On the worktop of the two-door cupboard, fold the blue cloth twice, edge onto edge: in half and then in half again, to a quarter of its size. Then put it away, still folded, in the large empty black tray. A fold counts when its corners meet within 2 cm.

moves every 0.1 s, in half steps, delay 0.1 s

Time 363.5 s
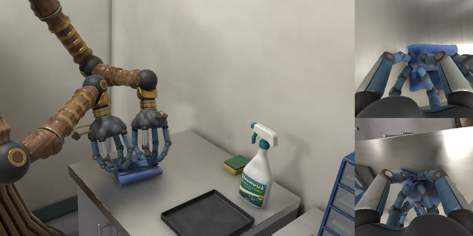C525 R460674511532590470522523595035t500472679i527500679m500527679r472500679e402627435 L490674528514590459475463410035t500527679i527500678m500473679r473500679e412627635

R492498496 L502498503t500504500
R492500496 L502498503e506494505
R492496496 L505496504e514492505
R495476496505500504500 L515482506505500504500e537480499
R498458497510500510500e508492491 L522464508513500507500
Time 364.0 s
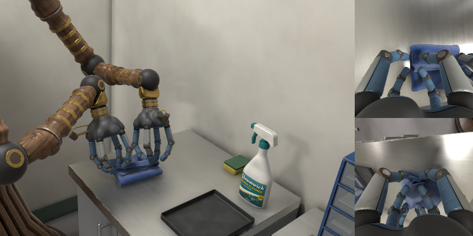C525 R458673510531590471521523595044t500468679i531500679m500531679r468500679e401627434 L491673529514591460475464410044t500532679i532500679m500468679r468500679e414626635

R500458497511502514500e523480487 L521458511515500509500
R502468499510502513500t500503500i497500500m500497500r504500500e528476483 L518462514513500507500t500503500i503500500m500497500r497500500
R500482497510500510500t500505500i494500500m500495500r506500500e521480484 L512466519511500507500t500504500i504500500m500496500r496500500
R499492498509500508500t500505500m500495500e513486485 L503470523509500505500
R502496499508502507500t500505500i494500500m500494500r506500500e512486486 L498474527508500504500
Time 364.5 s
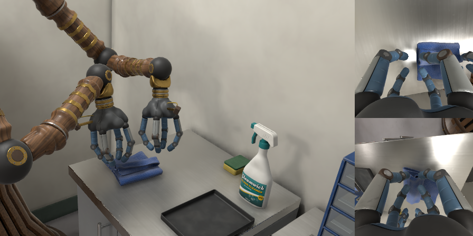C525 R459665510522596480520516597037t500472679i528500679m500528679r472500679e405623431 L497663534507595471478473406050t500535679i535500679m500465679r465500679e428617635

R502498499506502508500t500503499i495500498m500495498r505500498e511486489 L501474530506500505500
R505500496506500508500t500512494i482500491m500483491r518500491e512484486 L500476533508500507500
R508500497508500507500t500503499i496500498m500496498r505500498e513484485 L500478536509500505500
R508500497506500505500t500508496i488500494m500488494r512500494e513484485 L498478537508500504500
R509498495506500505500t500511494i484500491m500484491r516500491e513482487 L498476540506500505500
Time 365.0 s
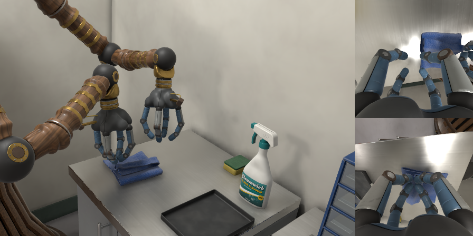C525 R460665510515598486520511597016t500481676i516500675m500516675r484500675e409619427 L497657543503598478479479405052t500536679i536500679m500464679r464500679e432612638

R509498495508500507500t500497502i504500503m500505503r496500503e513480487 L497476545508500507500
R510498497506500508500t500492505i512500507m500511507r488501507e515480486 L496478546508500507500
R514498495505500506500t500492505r488501506e517480489 L495480549506500505500
R515500496506500505500e516480488 L495480552508502504500
R515500496506502505500e517478486 L490480556508500504500e508462542
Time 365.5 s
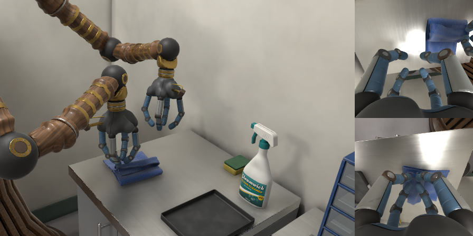C525 R464665509509599491519507598024t500478679i521500679m500521679r479500678e412613423 L496651556498599484480484403052t500536679i536500679m500464679r464500679e432608644

R516498495505502504500e519478488 L489482557505500504500e504456550
R516498495505500504500e517478489 L489484564505500504500e498460550
R519500495504500505500e518478491 L486484567506500505500e496452554
R521500494504500505500e515484496 L484484568e489456551
R521500494505500504500e509490498 L483484569504500505500e483454554
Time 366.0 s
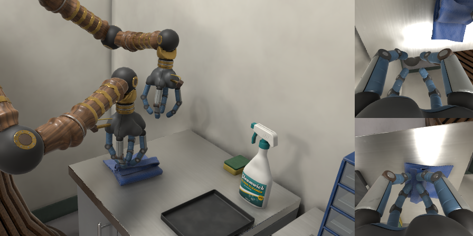C525 R469666508504600495520504598026t500477679i522500679m500522679r477500679e417607420 L493647574495599490480489403052t500536679i536500679m500464679r464500679e431597659

R522500493505500504500e506494501 L479486574504500505500e481450558
R522500493 L476488577505500504500e471462553
R525502493501500502500 L474490581e458478548
R527502492501500502500 L471490583502500503500
R527500492503500500500 L469492587502500503500
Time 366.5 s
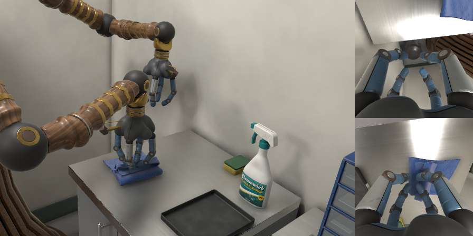C525 R476666507501600498520502598026t500477679i522500679m500522679r477500679e419605420 L487644596493599493480491402052t500536679i536500679m500464679r464500679e421587675

R527500492503500500500 L466494590
R529502492 L463494592e435484543
R527502492 L462496588e437480539
R515500493 L475498552e465490520
R503500498 L491498515503500500500e497496502
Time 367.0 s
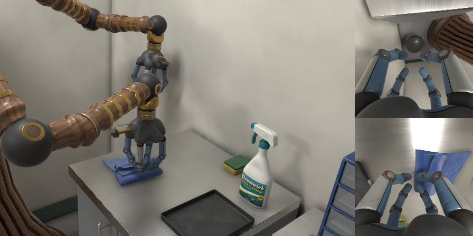C525 R484667505500600499520501598026t500477679i522500679m500522679r477500679e422603421 L478643621492599493480492402052t500536679i536500679m500464679r464500679e401584687

hold
L499498496501500502500
hold
hold
hold
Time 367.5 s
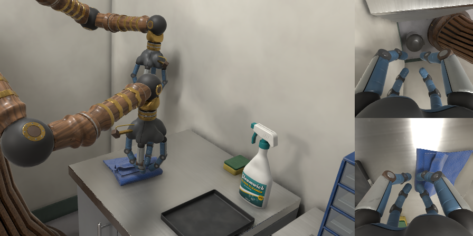C525 R484667505500600499520501598026t500477679i522500679m500522679r477500679e422603421 L477643621491599494480492402052t500536679i536500679m500464679r464500679e400584688

R496498498 L498498497
L501498494
R498498497
L498498497
hold
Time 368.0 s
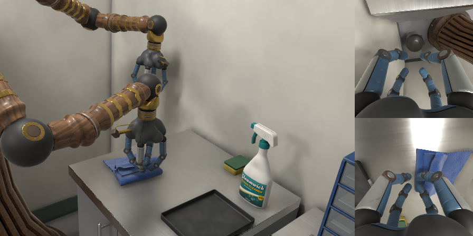C525 R484667505500600499520501598026t500477679i522500679m500522679r477500679e422603421 L478643621491599494480492402052t500536679i536500679m500464679r464500679e401584688

hold
R470498513t500495500i506500500m500505500r495500500
R442500527t500490500i511500500m500511500r489500500
R438502528t500486500i515500500m500515500r486500500
R446502525
R456504522
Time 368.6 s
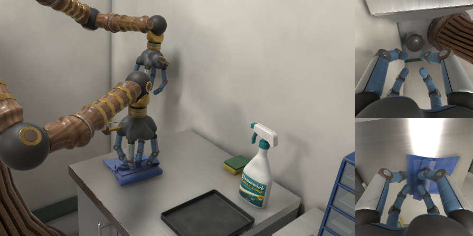C525 R475667510501600499520500598044t500468679i531500679m500531679r469500679e419607422 L478643621491599494480492402052t500536679i536500679m500464679r464500679e400584688

R465506514
R478508507
R487510503501500502500r499500500
R493514501
R494520499e501502502
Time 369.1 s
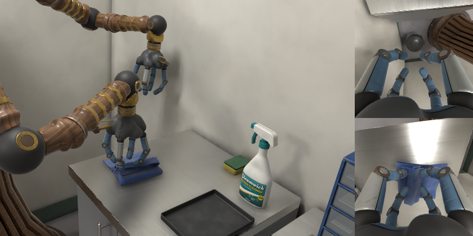C525 R467669514500600500520500598056t500462679i538500679m500538679r463500679e416610423 L478643621491599494480492402052t500536679i536500679m500464679r464500679e400584688

R496526498
R498528497
R498518497
hold
R497500500
